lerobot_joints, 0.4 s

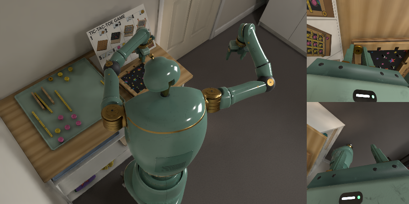R joints 82 88 -39 103 -153 158 -43, 405 -509 204, 0 0 -100, -17 -99 0, 75. L joints 98 -2 -75 52 116 -122 21, 620 -4 57, -1 1 -100, -96 -29 1, 25. Torso joints 194. Base. Camera -499 257 1386, 50 -17 -85, -23 -97 5
{"right_j1.pos": 81.6, "right_j2.pos": 88.2, "right_j3.pos": -38.9, "right_j4.pos": 103.3, "right_j5.pos": -152.9, "right_j6.pos": 158.1, "right_j7.pos": -42.9, "right_grip.pos": 68, "left_j1.pos": 97.7, "left_j2.pos": -1.9, "left_j3.pos": -74.9, "left_j4.pos": 52.4, "left_j5.pos": 116.4, "left_j6.pos": -121.6, "left_j7.pos": 21.2, "left_grip.pos": 23, "t1.pos": 193.8, "forward.pos": 0.0, "left.pos": 0.0, "turn_left.pos": 0.0}

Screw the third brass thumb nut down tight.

{"right_j1.pos": 81.5, "right_j2.pos": 88.3, "right_j3.pos": -38.9, "right_j4.pos": 103.4, "right_j5.pos": -152.8, "right_j6.pos": 158.0, "right_j7.pos": -42.8, "right_grip.pos": 68, "left_j1.pos": 95.4, "left_j2.pos": -2.4, "left_j3.pos": -70.0, "left_j4.pos": 53.3, "left_j5.pos": 113.3, "left_j6.pos": -125.6, "left_j7.pos": -12.1, "left_grip.pos": 20, "t1.pos": 193.9, "forward.pos": 0.0, "left.pos": 0.1, "turn_left.pos": 0.0}
